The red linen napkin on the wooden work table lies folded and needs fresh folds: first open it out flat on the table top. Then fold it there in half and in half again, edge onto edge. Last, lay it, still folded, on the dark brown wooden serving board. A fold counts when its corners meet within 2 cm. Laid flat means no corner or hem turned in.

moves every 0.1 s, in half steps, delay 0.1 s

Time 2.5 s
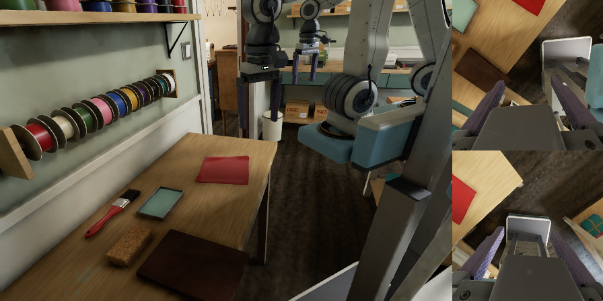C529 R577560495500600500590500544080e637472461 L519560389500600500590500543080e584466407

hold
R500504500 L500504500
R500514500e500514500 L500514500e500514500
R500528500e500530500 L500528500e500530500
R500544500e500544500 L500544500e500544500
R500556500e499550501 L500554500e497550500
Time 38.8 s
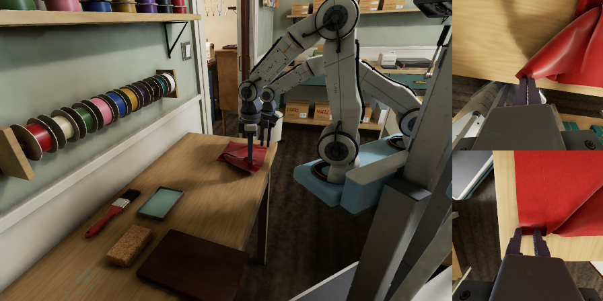C529 R542636504498600501408498538016e602538476 L518614439500600500508500600002e568503413

R499508501500500500503
R499508501501500501496
hold
R499508501500500500495
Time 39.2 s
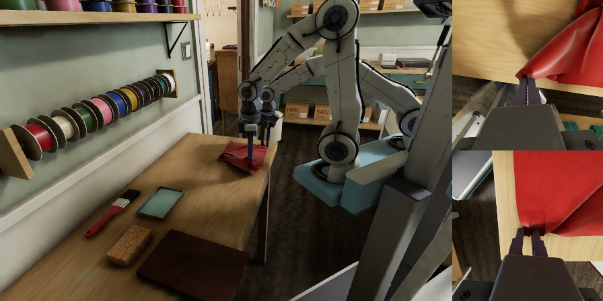C529 R541636504497600501408497538013e602538476 L518614439500600500508500600002e568503413

R496508501
R496508501500500500497
R496508501
hold
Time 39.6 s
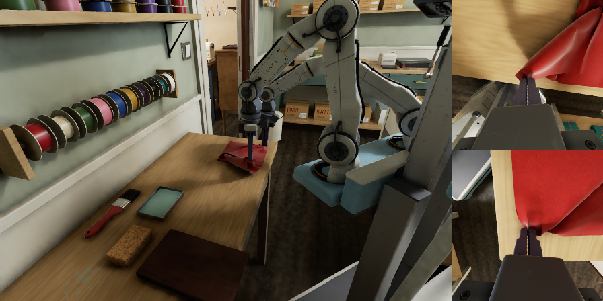C529 R541636504497600501408497538002e602539476 L518614439500600500508500600002e568503413

R496508501
hold
hold
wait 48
R499490499499490499500
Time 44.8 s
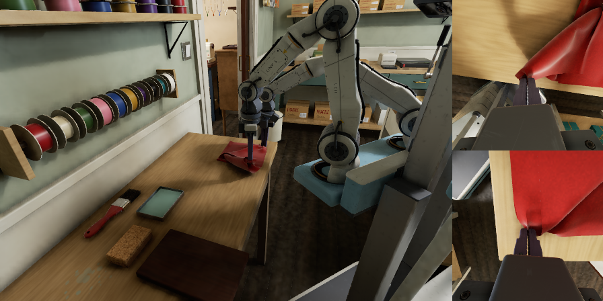C529 R540636505497600501408497538002e601539476 L518614439500600500508500600002e568503413

R499470499500480497500
R497450497500472497500
R499438496500468497500
R499440496499468499500
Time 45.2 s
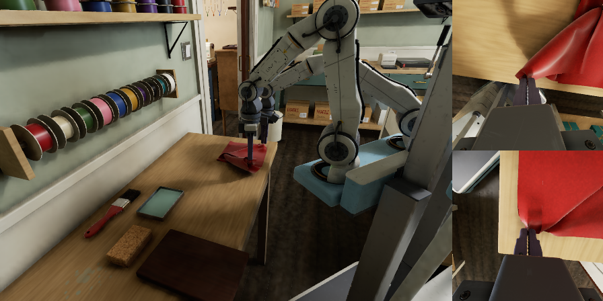C529 R540629504499600500403499525002e602537475 L518614439500600500508500600002e568503413

R500448497499470499500
R500464497499480499500
hold
hold
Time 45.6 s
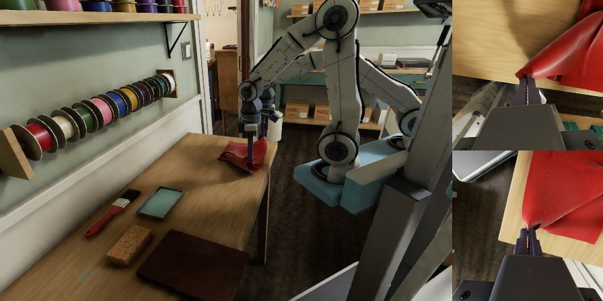C529 R540622504500600500401500511002e604535474 L518614439500600500508500600002e568503413

hold
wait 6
R503470500500492500500 L501476496500502500500
R507440501500482500500 L501450490500506500500
R513408501501472501500 L504422484500508500500
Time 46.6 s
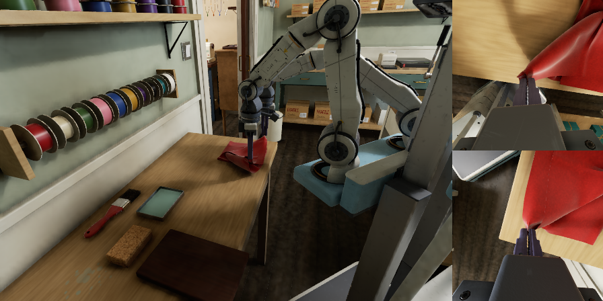C529 R540619504500600499400500508002e604535474 L518612439500600500508500600002e569503412

R516394501500468500500 L505408483499510499500
R518384498500466500500 L508400483499510499500
R523382497500466500500 L511396483499510499500
R527384495500468500500 L515396481500510500500
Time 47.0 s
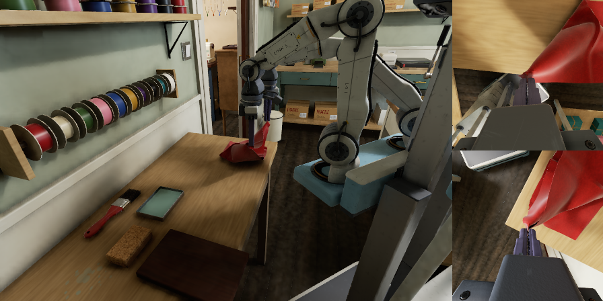C529 R544598503500600500401500486002e610527472 L520594436500600500515500599002e581502406

R531386494501468499500 L517396480500510500500
R532386492501470499500 L518396481500510500500
R537386491500470500500 L518396481499510499500
R539386491500470500500 L524396481499510499500
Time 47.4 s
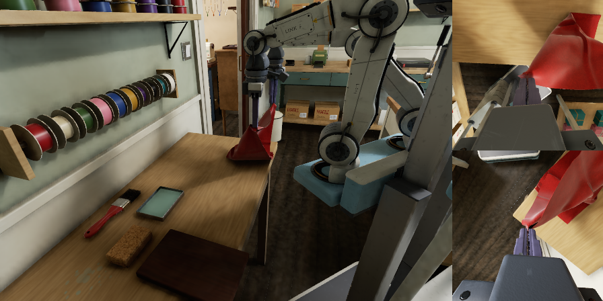C529 R549577502500600501405500468002e615522470 L523575432499600501521500598002e589502402

R541388489500470500500 L527396481499510499500
R544390487501470501500 L532398481499512496500
R548392485504472504500 L535398481498512493500
R552394484506472506500 L539400480497512492500
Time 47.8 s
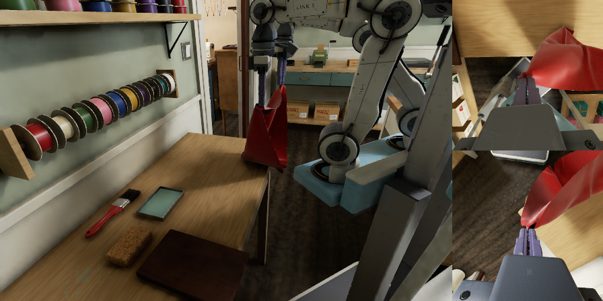C529 R556560500498600501412499453002e619519469 L527559429501600500527500596002e593503401

R554396485506474506500 L541402481497510492500
R551406485504476504500 L539412482497510492500
R544420487504480504500 L534424485497508492500
R528448491503486503500 L522452491498506493500
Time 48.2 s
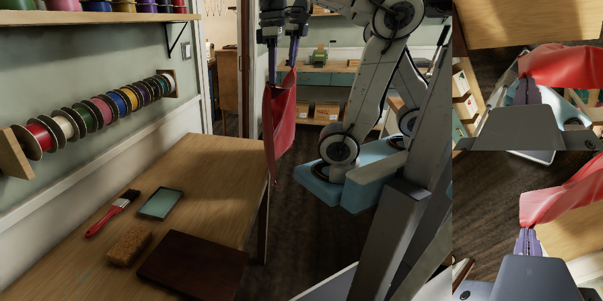C529 R566540497494600504421498438002e626513466 L535540426506600498534500594002e594503400

L510478496
L504494499
hold
hold
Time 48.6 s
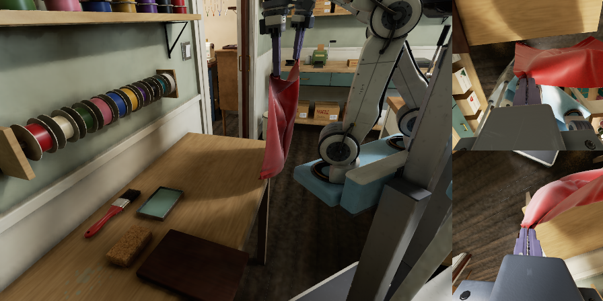C529 R567537497493600505423498436002e627513465 L536537425508600498535500594002e593503401

hold
hold
hold
hold
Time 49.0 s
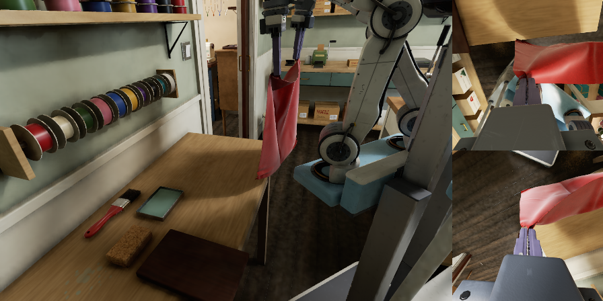C529 R567537497493600505423498436002e627513465 L536537425508600498535500594002e593503401

hold
hold
hold
hold
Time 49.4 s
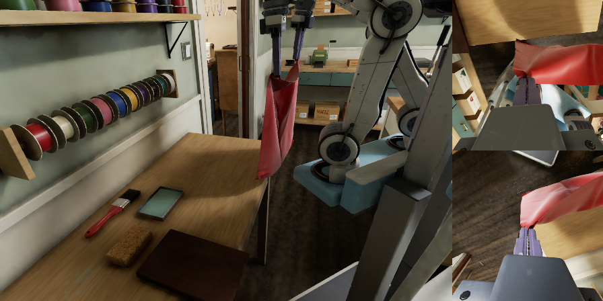C529 R567537497493600505423498436002e627513465 L536537425508600498535500594002e593503401

hold
hold
hold
hold
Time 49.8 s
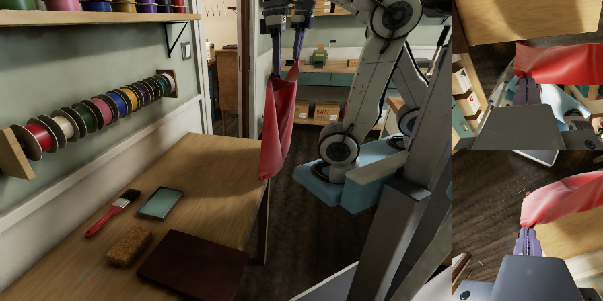C529 R567537497493600505423498436002e627513465 L536537425508600498535500594002e593503401

hold
hold
hold
hold
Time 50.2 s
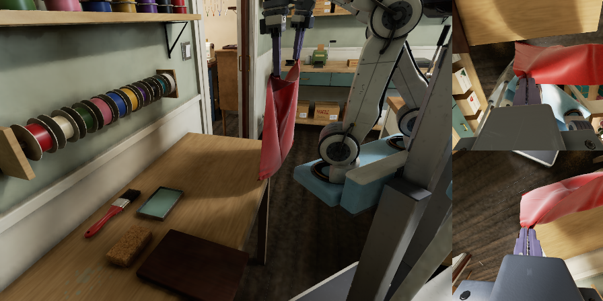C529 R567537497493600505423498436002e627513465 L536537425508600498535500594002e593503401

hold
hold
hold
hold
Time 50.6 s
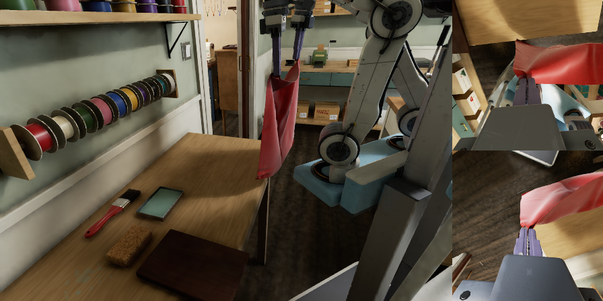C529 R567537497493600505423498436002e627513465 L536537425508600498535500594002e593503401

hold
hold
hold
hold
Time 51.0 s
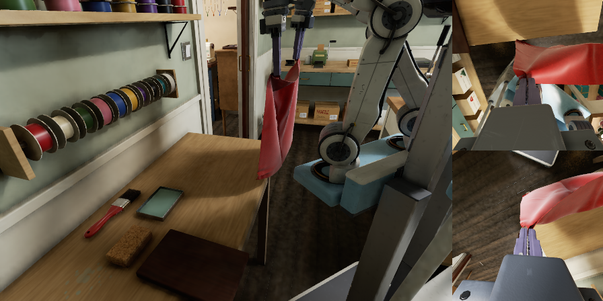C529 R567537497493600505423498436002e627513465 L536537425508600498535500594002e593503401

hold
hold
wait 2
R503502500499500499500 L510502496497500497500
R503508500497500497500 L521506490493500493500
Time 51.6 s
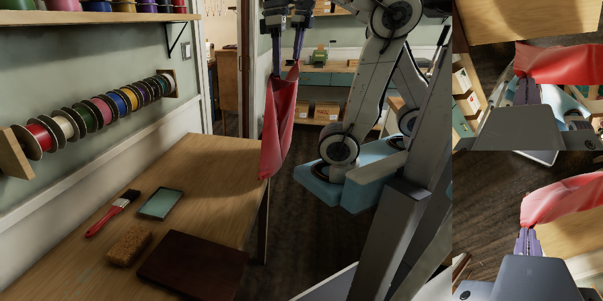C529 R567537497493600505423498436002e627513465 L536537425508600498535500594002e593503401

R504514501 L528512485491500492500
R503522503497500494500 L527518484490500490500
R503532503 L517526488493500490500
R499542504497500494500 L508534494496498490500
